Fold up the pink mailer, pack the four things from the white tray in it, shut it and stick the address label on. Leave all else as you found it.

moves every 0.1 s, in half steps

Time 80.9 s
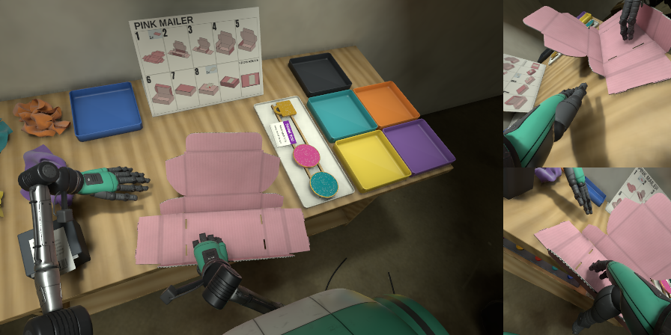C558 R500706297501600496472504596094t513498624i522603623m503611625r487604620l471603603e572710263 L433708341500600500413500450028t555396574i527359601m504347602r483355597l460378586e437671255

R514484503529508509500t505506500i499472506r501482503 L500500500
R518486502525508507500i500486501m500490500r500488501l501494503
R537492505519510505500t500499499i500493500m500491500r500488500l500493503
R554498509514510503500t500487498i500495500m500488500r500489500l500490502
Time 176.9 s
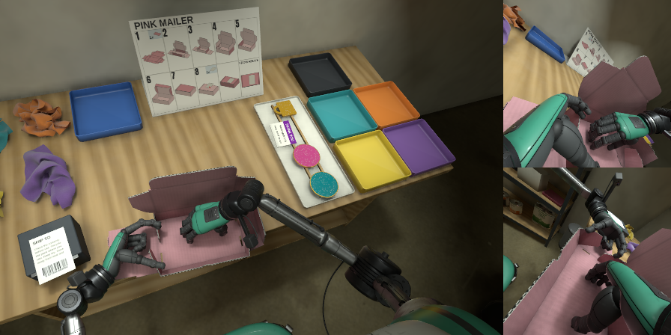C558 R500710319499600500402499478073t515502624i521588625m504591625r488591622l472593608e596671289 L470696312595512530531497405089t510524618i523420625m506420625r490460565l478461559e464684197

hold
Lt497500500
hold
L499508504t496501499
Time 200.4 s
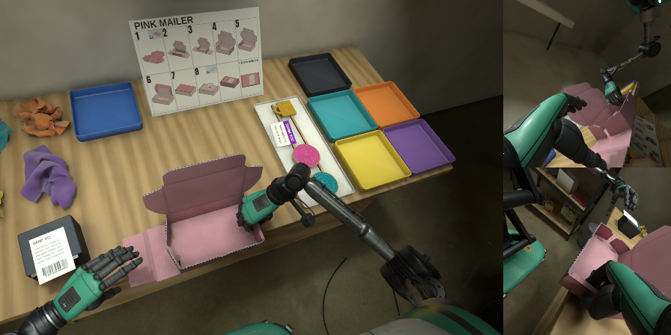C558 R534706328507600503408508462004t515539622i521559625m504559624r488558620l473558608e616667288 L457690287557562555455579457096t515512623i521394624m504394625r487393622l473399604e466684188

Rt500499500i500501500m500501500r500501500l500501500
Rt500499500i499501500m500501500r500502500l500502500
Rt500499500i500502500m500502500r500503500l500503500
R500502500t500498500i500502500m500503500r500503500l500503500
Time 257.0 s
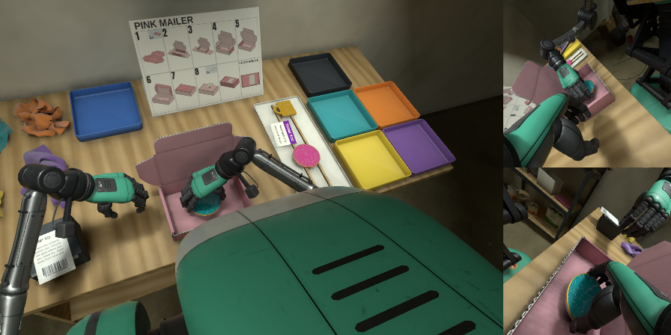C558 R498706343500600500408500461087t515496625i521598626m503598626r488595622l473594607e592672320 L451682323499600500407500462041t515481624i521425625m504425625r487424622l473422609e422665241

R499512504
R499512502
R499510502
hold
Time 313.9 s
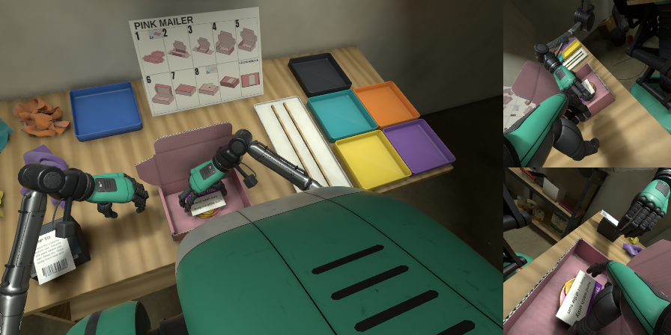C558 R497704344503600493410500457096t515488623i524606624m506606625r490540566l479539560e589670324 L451682323499600500407500462041t515481624i521425625m504425625r487424622l473422609e422665241

R505436493504500501500
R502444494
hold
hold
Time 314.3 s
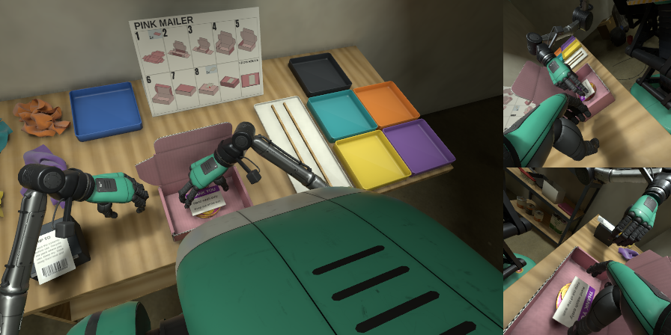C558 R498695343502600495410500457096t515488623i524606624m506606625r490540566l479539560e590668325 L451682323499600500407500462041t515481624i521425625m504425625r487424622l473422609e422665241

R500500500
R502496501499502502500t500508501i500493501m500497500
R505478498500514504500t500514501i500487501m500491500
R508458495504526508500t500517501i500485501m500488500
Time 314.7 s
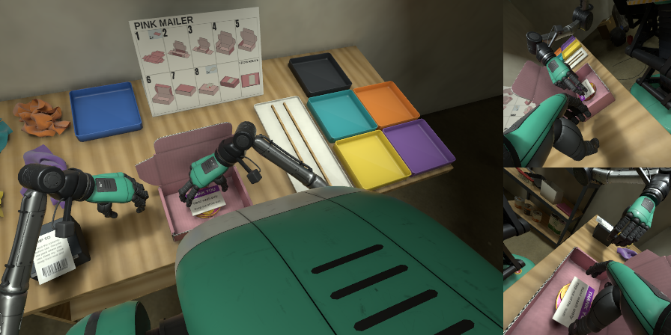C558 R498694343501600495408499460089t515496624i524598625m506603625r490540566l479539560e591668325 L451682323499600500407500462041t515481624i521425625m504425625r487424622l473422609e422665241

R512448492504534508500t500515500i500487500m500488500
R512448492503536510500t500514500i500487500m500488500
R511450493503536510500t500513500i500487500m500488500
R510452497503536510500t500511500i500488500m500488500
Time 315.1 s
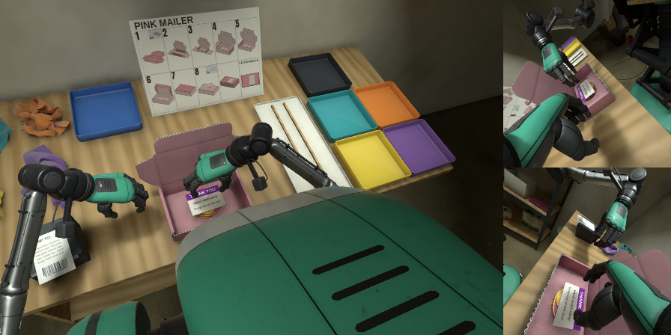C558 R500683342493600498402493484054t515514624i524580625m506587625r490540566l479539560e598669322 L451682323499600500407500462041t515481624i521425625m504425625r487424622l473422609e422665241

R507454498501536509500t500503500i500495500m500488500
R504456501502536507500t500502500i500496500m500490500
R504458501502536507500t500502500m500495500
R504458501501536509500m500497500
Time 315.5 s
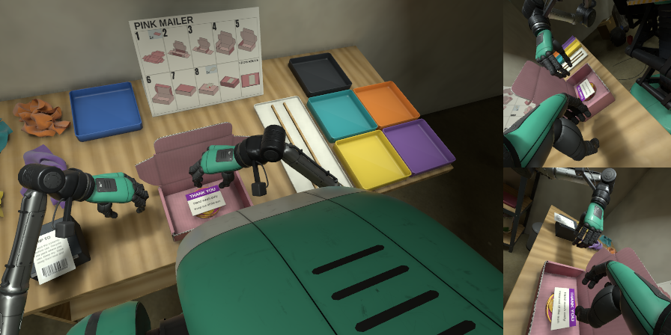C558 R501674342488599502401488509039t515519624i524573625m506574625r490540566l479539560e601669320 L451682323499600500407500462041t515481624i521425625m504425625r487424622l473422609e422665241

R506458500501536509500t500503500i500498500l500500499
R506460500502536507500t500501500i500499500l501500500
R504460500502536507500t500503500i500498500m500498500
R504458501502536507500t500499500i500501500m501500500
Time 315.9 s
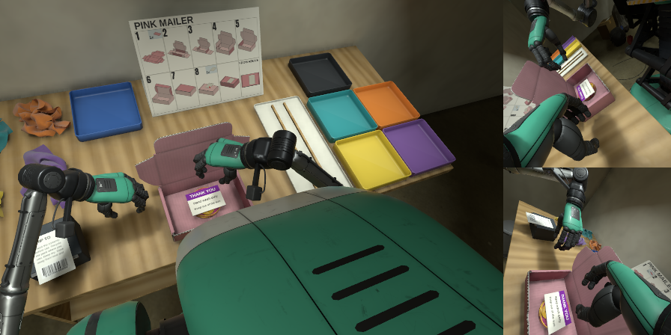C558 R502666342483598506408482534035t515522624i524572625m506572625r490540566l479539560e601670319 L451682323499600500407500462041t515481624i521425625m504425625r487424622l473422609e422665241

R502456507502536507500t500499500i500501500m500501500e473506503
R500454513504538506500m500501500
R497452514504538506500
R496452516505536504500
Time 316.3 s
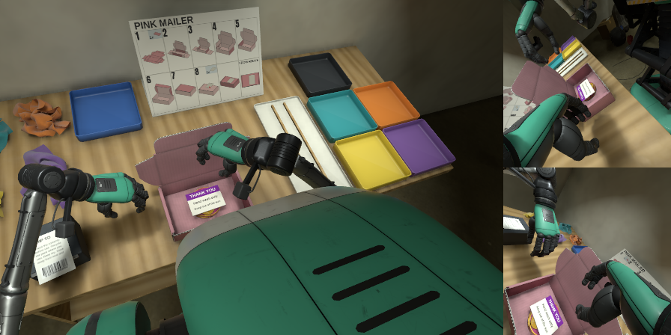C558 R502656345481597513421476557037t515521624i524572625m506573625r490540566l479539560e595670321 L451682323499600500407500462041t515481624i521425625m504425625r487424622l473422609e422665241

R496452518503536503500
R495452519503536503500
R490456526502536501500
R484462537499536497500
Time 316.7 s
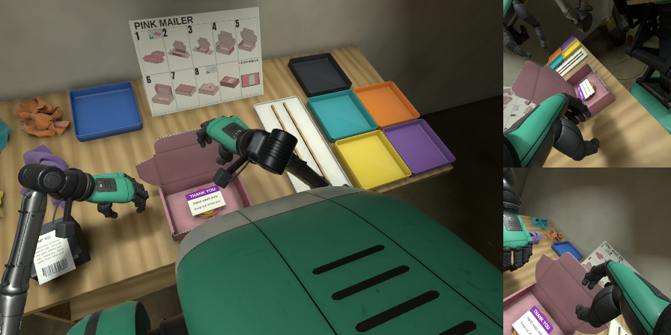C558 R501647349483596520439474574037t515521624i524572625m506573625r490540566l479539560e584667327 L451682323499600500407499462041t515481624i521425625m504425625r487424622l473422609e422665241

R475470550495536496500
R468480565491534495500
R467496573484528490500e447456529
R471510572479522488500e467450532
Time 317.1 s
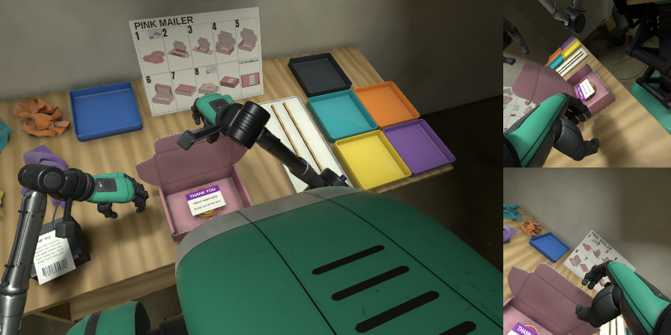C558 R495643361491598516457482588037t515521624i524572625m506573625r490540566l479539560e571659333 L451682323499600500407499462041t515481624i521425625m504425625r487424622l473422609e422665241

R482512549484512492500
hold
hold
hold
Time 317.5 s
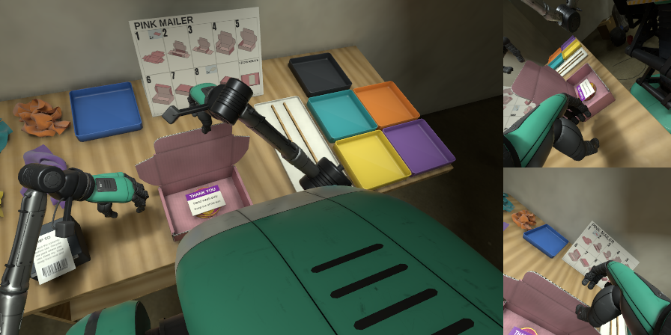C558 R493645367496600509461490592037t515521624i524572625m506573625r490540566l479539560e569655336 L451682323499600500407500462041t515481624i521425625m504425625r487424622l473422609e422665241

hold
R500512500498500499500t500502500i500497500m500497500
R501524498496500499500t500505500i500495500m500495500
R501532496496500499500
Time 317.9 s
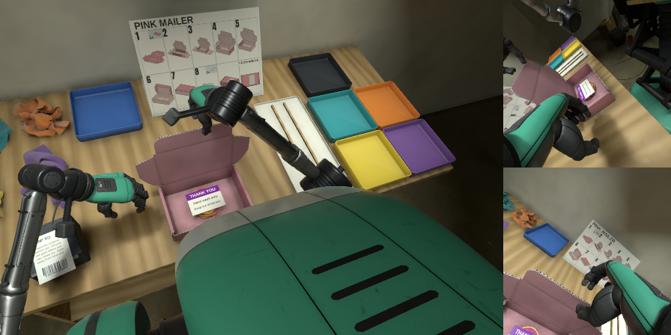C558 R493647367496600508461491592032t515523624i524570625m506570625r490540566l479539560e569656335 L451682323499600500407500462041t515481624i521425625m504425625r487424622l473422609e422665241

R501532496496500499500t500501500i500499500m500499500
R501532496496500499500t500505499i500498499m500497499r500500499l500500499
R501530496494502498500t500501500i500499500m500499500r501500500l499500500
R501520498t500503500i500498500m500498500
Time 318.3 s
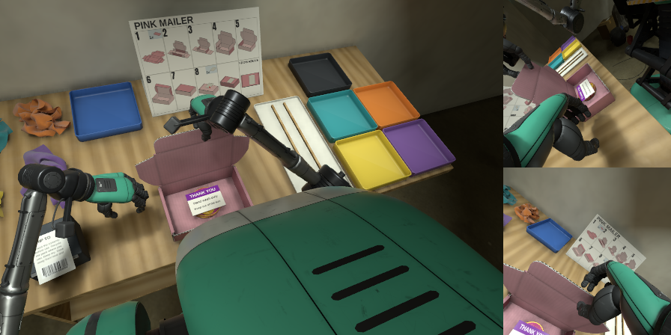C558 R493653366497600505462494592025t515527624i524567625m506567625r490540566l479539559e571659334 L451682323499600500407500462041t515481624i521425625m504425625r487424622l473422609e422665241

Rt501507499i499496500m500496499r500501498l500500498
Rt500499500i500501500m500501500r499500500l501500500
Ri500502500
Rt499499501i500499501m500499501
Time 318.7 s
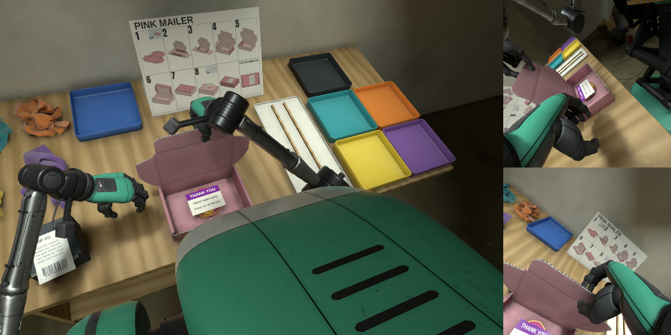C558 R493655366498600504462495592024t515528624i524567625m506567625r490540565l479539559e571659333 L451682323499600500407500462041t515481624i521425625m504425625r487424622l473422609e422665241

Rt500502501i500496501m500496501r500500501
Rt500504500i500495500m500495500
Rt500505500i500493500m500494500
Rt500505500i500493500m500494500
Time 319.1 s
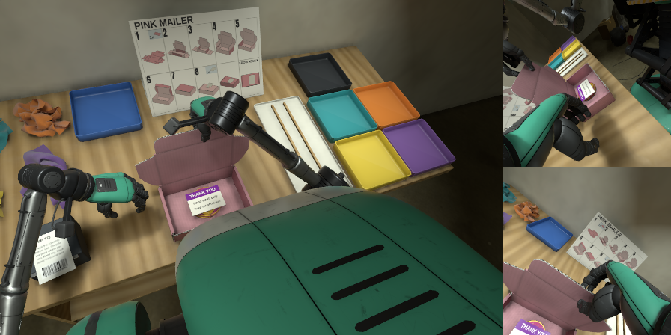C558 R493654366498600504462495592015t515531624i524561626m506562625r490540566l479539559e571659333 L451682323499600500407500462041t515481624i521425625m504425625r487424622l473422609e422665241

Ri500494500m500495500
Rt500504500i500493499m500494499
Rt500504500i500493500m500494500
Rt500505500m500495500
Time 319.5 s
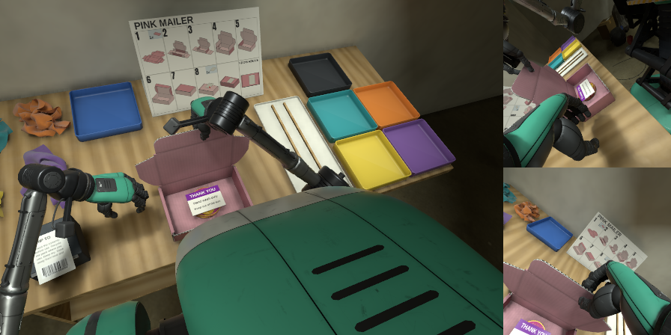C558 R493654366498600504462495592002t515536624i524553626m506554625r490540566l479539559e571659333 L451682323499600500407500462041t515481624i521425625m504425625r487424622l473422609e422665241

Rt500505500m500496500
Rt500508497i499495498m500497498r500500499
R501500498t502521491i497489495m499491494r500500497l500500498
Rt504533482i495483491m498485490
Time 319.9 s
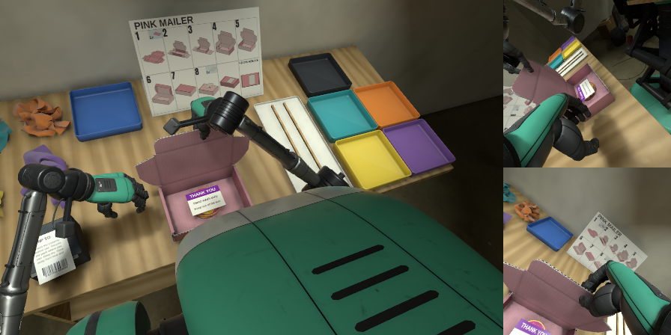C558 R493655366498600504462495592000t515539624i524551626m506552625r490540564l479539558e571659333 L451682323499600500407500462041t515481624i521425625m504425625r487424622l473422609e422665241

Rt505535481i494482491m498484490r500500497l501500497
Ri494481491m498484490r500500497
Rl501501497
Rr500500497
Rl500500498
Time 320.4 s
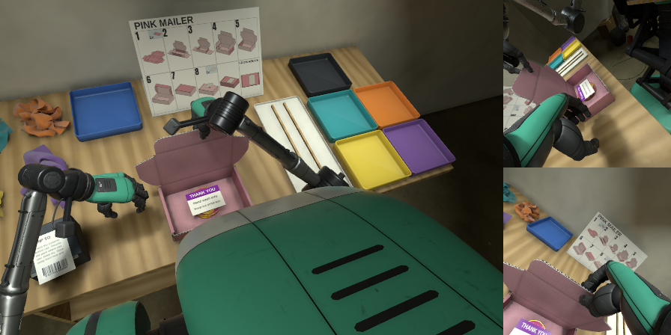C558 R493655366498600504462495592000t516539624i525551626m506551625r490540560l479540554e571659333 L451682323499600500407500462041t515481624i521425625m504425625r487424622l473422609e422665241

Rr500501497l500500498
hold
hold
R501498496511500504500i493481490r500501498l500501499
R502500494523500508500
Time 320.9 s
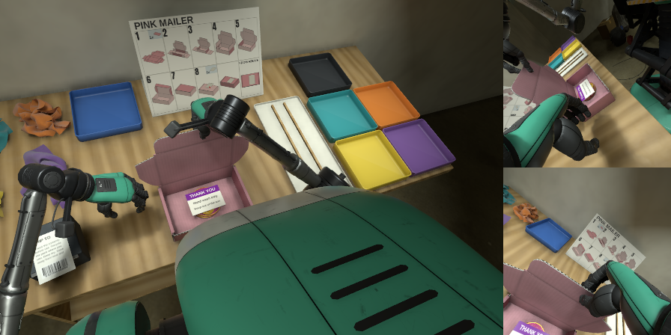C558 R493655366496599509462490592000t515539624i525551626m506551625r490541557l478540552e572660333 L451682323499600500407500462041t515481624i521425625m504425625r487424622l473422609e422665241

R503502491527498512500
R505502491529498513500r500501499l500501499e542514490
R505502491529500513500
R503504492527500512500
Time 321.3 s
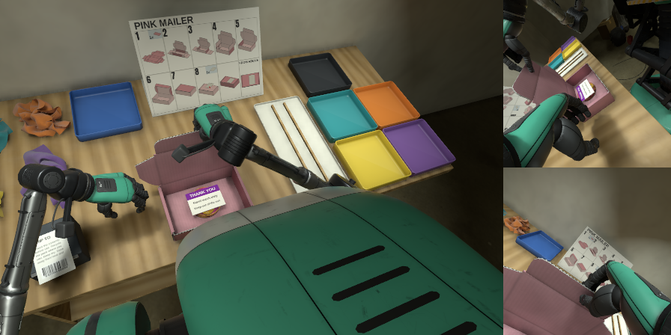C558 R494655365487595529464468588000t515540624i524551626m506552625r490542556l478542551e580663331 L451682323499600500407500462041t515481624i521425625m504425625r487424622l473422609e422665241

R503504491528500510500
R503504491528500510500
R503506491529500513500
R503506491529500513500
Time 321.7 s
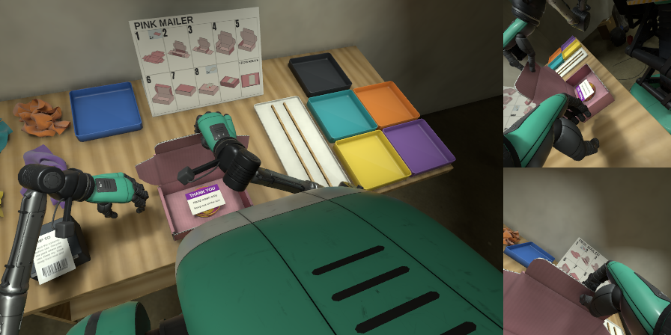C558 R494655364480586547467449579000t515540623i524552626m506552625r490542556l478542551e587666328 L451682323499600500407500462041t515481624i521425625m504425625r487424622l473422609e422665241

R503506491530500511500
R503508491528500510500i493479489r499501500e535506487
R505508493529500513500
R505510491529500513500
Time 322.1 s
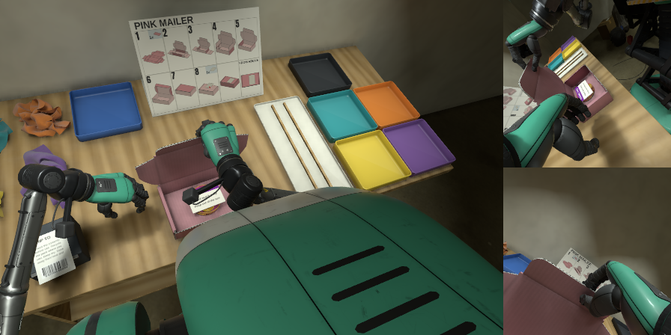C558 R495655362473573563472432568000t515540623i525551625m506552625r490543556l478542551e594668325 L451682323499600500407500462041t515481624i521425625m504425625r487424622l473422609e422665241

R505512491530500511500
R506512489530500511500
R505514491530500511500
R503514491527500512500
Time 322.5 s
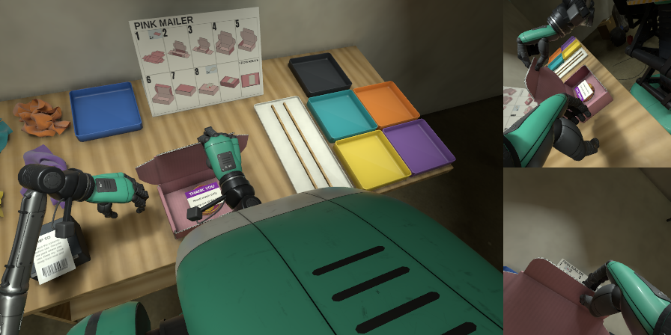C558 R496656360468557576478418552000t515540623i525551626m506552625r489543556l478542551e599670321 L451682323499600500407500462041t515481624i521425625m504425625r487424622l473422609e422665241

R502510494519500507500
hold
hold
hold
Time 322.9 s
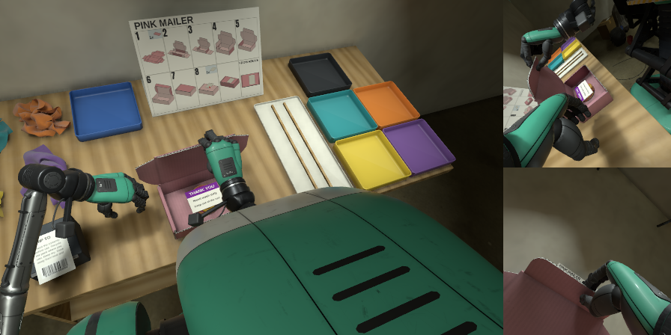C558 R496657359466552579480414548000t515540623i525551626m506552625r489543556l478542551e601670319 L451682323499600500407500462041t515481624i521425625m504425625r487424622l473422609e422665241

R500510500511500504500e504498500
R501516496521502508500
R502520494524502509500t505532483m498482489
R501522496524500509500
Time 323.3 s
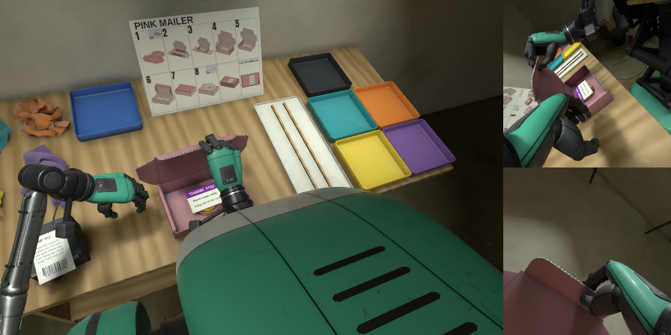C558 R496658358464539585486408536000t515541623i525552626m506553625r489543556l478542551e602671318 L451682323499600500407500462041t515481624i521425625m504425625r487424622l473422609e422665241

R501526496524500509500
R501530496523500508500
R501532498521500508500
R500534500521500508500
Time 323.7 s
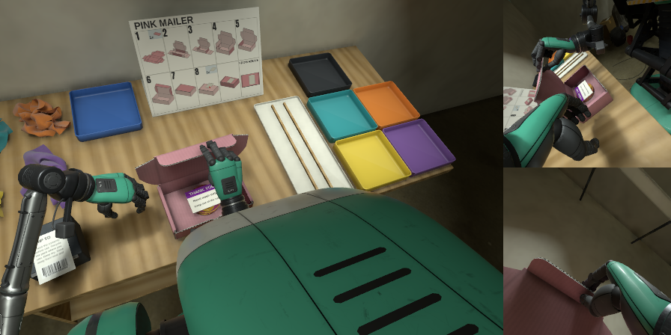C558 R497661357461522590493402520000t515541623i525552626m507553625r489543556l478542551e603671317 L451682323499600500407500462041t515481624i521425625m504425625r487424622l473422609e422665241

R499534504519502507500
R498534506515502506500
R497534508515500506500
R498532506514500503500
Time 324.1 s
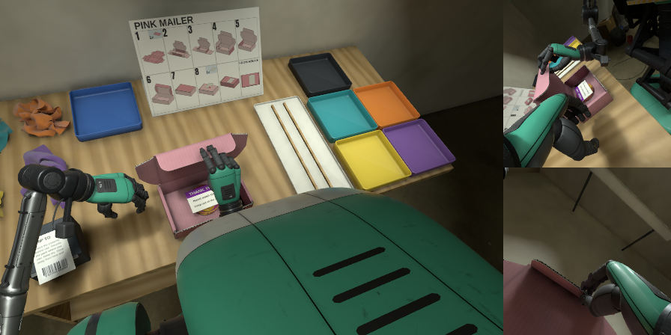C558 R497665358461507592499400507000t516540624i525552626m507552625r489543556l478542551e601673316 L451682323499600500407500462041t515481624i521425625m504425625r487424622l473422609e422665241

R498526506508500501500
hold
hold
R499514504
R499512504
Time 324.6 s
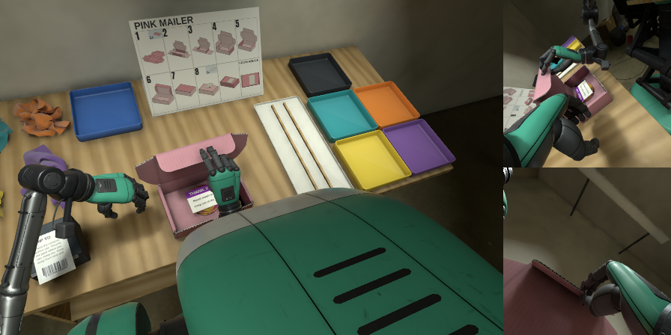C558 R497665358461503592500400503000t516539624i525552626m507552625r489543556l478542551e600673316 L451682323499600501407500462041t515481624i521425625m504425625r487424622l473422609e422665241

R499502502488502493500
R499490502480502491500
R499482502474500488500e514492503
R499478502474500488500
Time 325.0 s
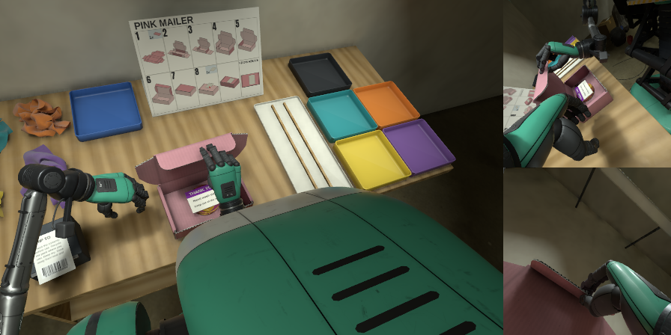C558 R497663358461516591494401515000t516539624i525551625m506551625r489543556l478542551e602672316 L451682323499600500407500462041t515481624i521425625m504425625r487424622l473422609e422665241

R499478504474500488500t506534482i493479489
R497480508474502488500
R497480508473502488500
R497480508474500488500
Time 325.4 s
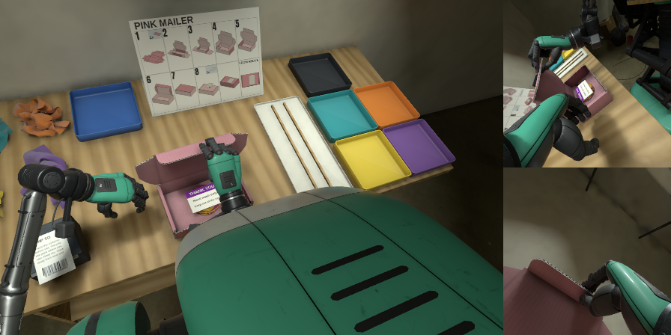C558 R496659359464536586486407533000t516540624i524551625m506551625r489543556l478542551e603671317 L451682323499600500407500462041t515481624i521425625m504425625r487424622l473422609e422665241

R499484504483500494500
R501492503494500498500
hold
hold
Rt504526488i495484492m498487492
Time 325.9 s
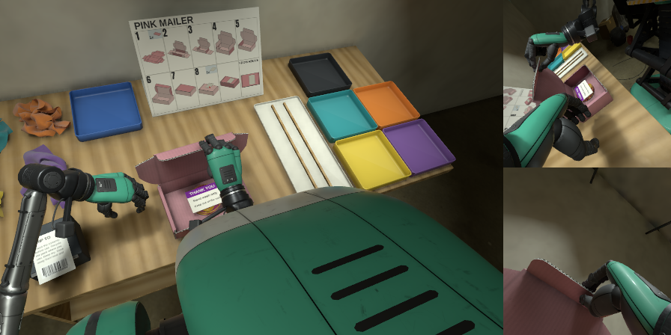C558 R496658359464541584484409538000t515540624i524551625m506552625r489543556l478542551e603671317 L451682323499600500407500462041t515481624i521425625m504425625r487424622l473422609e422665241

Rt501509497i498494498m499495498
Rt500499500i500501500m499500500
Rm499501500
Rt500499499i500502499m500502499
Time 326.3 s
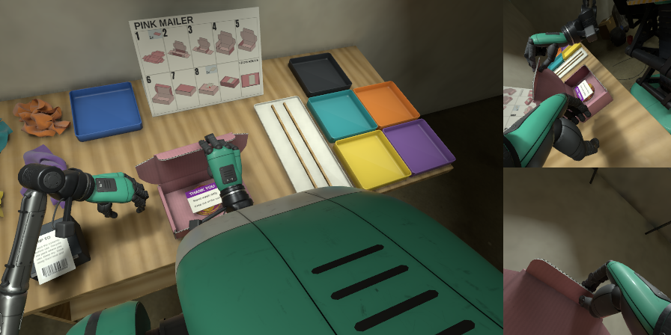C558 R496658359464541584485409538001t515537624i524553626m507553626r489543556l478542551e603671317 L451682323499600500407500462041t515481624i521425625m504425625r487424622l473422609e422665241

Rt500499499i500502499m500502499
Rt500495500i501507500m500506500r500499501l500499501
Rt500489500i500513500m499511500r500500503l500500503
Rt500485501i500516500m499515500r500499504l500499503
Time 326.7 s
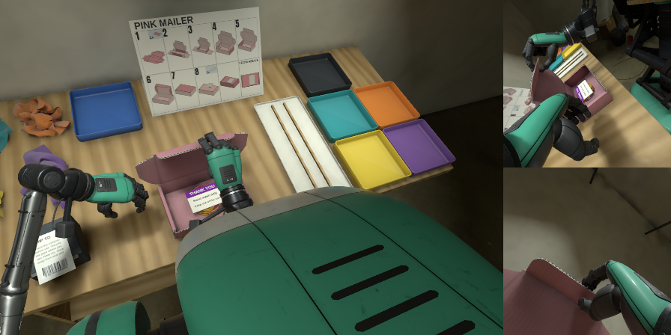C558 R496658359464541584485409538013t515532624i525560625m507560625r490542557l478541552e603671317 L451682323499600500407500462041t515481624i521425625m504425625r487424622l473422609e422665241

Rt500483500i499517500m499517500l501498506
Rt500489500i499512500m500513500r501497504
Rr500498504l500500503
Rr500498503l500500502
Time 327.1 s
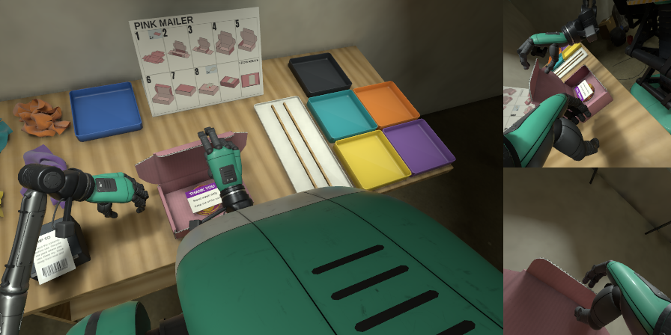C558 R496658359464541584485409538045t515517624i524577625m506577625r490540563l478539558e603671317 L451682323499600500407500462041t515481624i521425625m504425625r487424622l473422609e422665241

Rr500500502
Rr500500502l501500501
Rl501500501
Rr500501501
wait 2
B496500500
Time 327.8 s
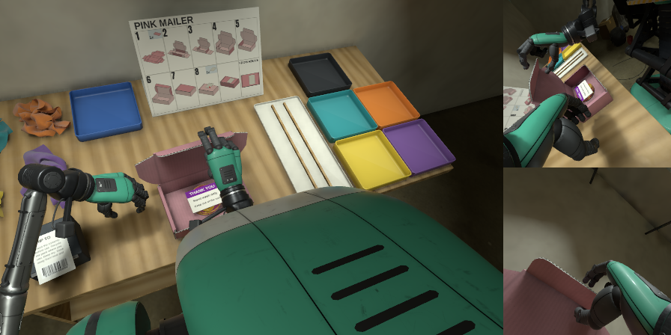C558 R496658359464541584485409538047t515516624i524577625m506578625r490540566l479539560e603671317 L451682323499600500407500462041t515481624i521425625m504425625r487424622l473422609e422665241

B485500500
B469500500
B455500500
B445500500
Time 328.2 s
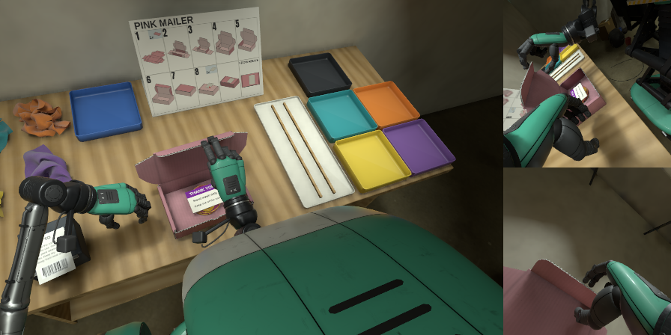C558 R500659350465541584484409538047t515516624i524577625m506578625r490540566l479539560e606671307 L455682314500600500407500462041t515481624i521425625m504425625r487424622l473422609e426665230

B442500500
B446500500
B456500500
B469500500
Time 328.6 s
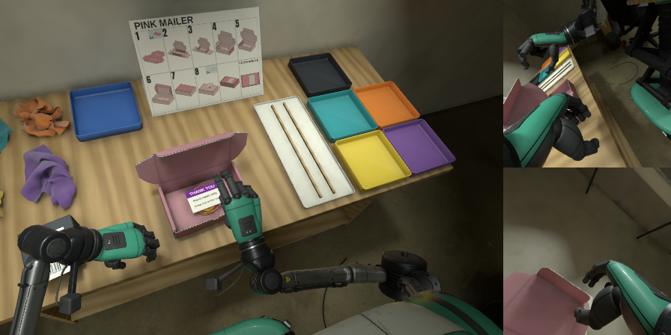C558 R508658328464540584485408537047t515516624i524577625m506578625r490540566l479539560e614671287 L463681292499600501407500462041t515481624i521425625m504425625r487424622l473422609e433665210

B485500500
hold
hold
hold
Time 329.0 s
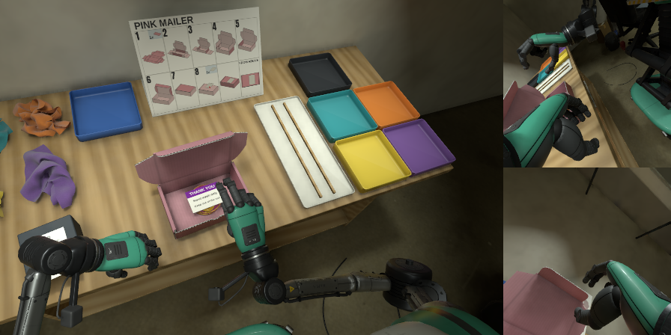C558 R509658325465541584485409538047t515516624i524577625m506578625r490540566l479539560e615671283 L464682289499600500407500462041t515481624i521425625m504425625r487424622l473422609e435665207

hold
hold
Lt500501500i500499500
Lt500508502i500491502m500495501r500506498l500502500
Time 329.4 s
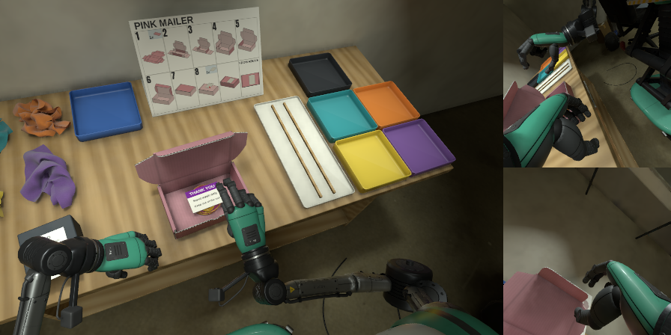C558 R509658325464541584485409538047t515516624i524577625m506578625r490540566l479539560e615671283 L464682289499600501407500462042t515481624i521424625m504425625r487424622l473422609e435665206

Lt500518502i501482502m501485502r501522487l502516497
Lt500525499i502475499m502475501r502533467l506535481
Lt500522497m502475499r502528454l505534463
Lt500514497i502488497r501512461l503520458
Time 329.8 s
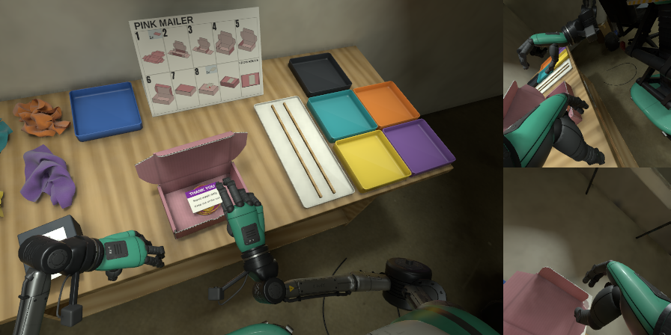C558 R509658325464541584485409538047t515516624i524577625m506578625r490540566l479539560e615671283 L464682289499600500407500462091t515506625i523399626m506401627r489458588l478457589e435665207

Lr501502479l501505474
hold
Ll501500498
Lr500499499l501500498
hold
Ll500500498
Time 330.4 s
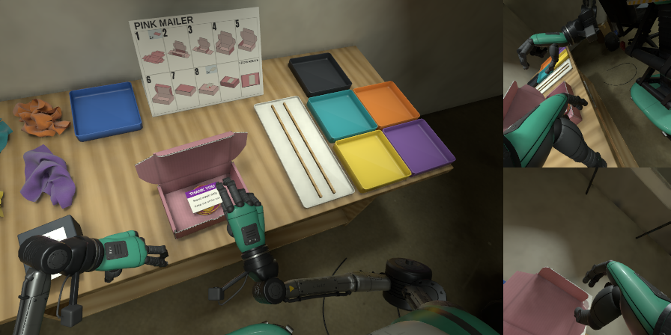C558 R509658325464541584485409538047t515516624i524577625m506578625r490540566l479539560e615671283 L464682289499600500407500462096t515512623i524394624m506394625r490460566l479462561e435665207

hold
hold
Ll500499499
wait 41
R516498519489498500500t500504500i500496500m500496500 L494490517498486495500t500490501i500509501m500505500
R533496538477494500500 L489480534493472489500t500485501i500514501m500511500
